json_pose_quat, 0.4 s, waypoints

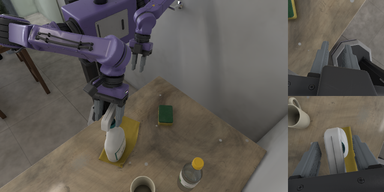R 561 -355 248, 19 -37 -91, -89 -45 0, 58. L 385 -70 165, 18 -38 -91, -90 -43 0, 28. Camera 867 -504 755, -45 45 -77, 70 72 1
{"right": {"position": [0.561, -0.355, 0.248], "rotation": [0.111, 0.832, -0.512, 0.184], "gripper": 0.058}, "left": {"position": [0.385, -0.070, 0.165], "rotation": [0.114, 0.826, -0.521, 0.180], "gripper": 0.028}}

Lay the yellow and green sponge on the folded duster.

{"right": {"position": [0.560, -0.354, 0.252], "rotation": [0.112, 0.832, -0.511, 0.185]}, "left": {"position": [0.391, -0.069, 0.163], "rotation": [0.112, 0.830, -0.516, 0.179], "gripper": 0.037}}
